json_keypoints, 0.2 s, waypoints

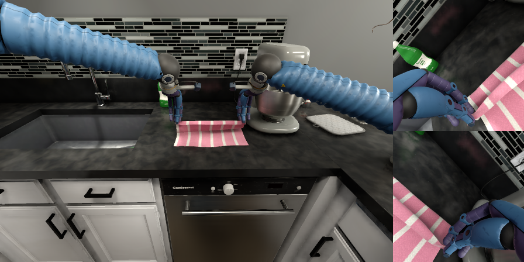R 772 -204 999, -4 0 -100, 100 1 -4, 0, tips 14 32 144, 24 43 143, 6 45 142, -10 42 138. L 767 69 999, -4 0 -100, -100 -1 4, 0, tips 15 -31 144, 23 -43 142, 6 -43 142, -10 -42 137. Camera 149 -3 1313, 86 -1 -52, -1 -100 0
{"right": {"points": [775.8, -205.0, 1118.4, 761.6, -204.5, 998.9, 781.6, -204.4, 998.2], "thumb": [13.7, 31.8, 143.8], "index": [24.0, 43.0, 142.6], "middle": [5.8, 44.5, 142.4], "ring": [-10.4, 41.5, 137.6]}, "left": {"points": [772.0, 68.8, 1118.5, 757.2, 68.8, 999.0, 777.2, 69.0, 998.2], "thumb": [14.8, -31.0, 144.5], "index": [23.1, -43.1, 141.9], "middle": [6.5, -42.7, 142.0], "ring": [-10.4, -42.0, 137.4]}}

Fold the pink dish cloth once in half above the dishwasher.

{"right": {"points": [746.5, -205.8, 1099.5, 731.5, -205.3, 980.0, 751.5, -205.1, 979.1], "thumb": [15.4, 48.7, 142.1], "index": [20.5, 33.6, 137.8], "middle": [5.8, 39.0, 139.8]}, "left": {"points": [742.6, 68.1, 1097.8, 727.2, 68.1, 978.4, 747.2, 68.3, 977.5], "thumb": [15.4, -47.8, 143.1], "index": [20.8, -35.5, 138.2], "middle": [5.9, -37.4, 139.3], "ring": [-10.4, -41.9, 137.4]}}
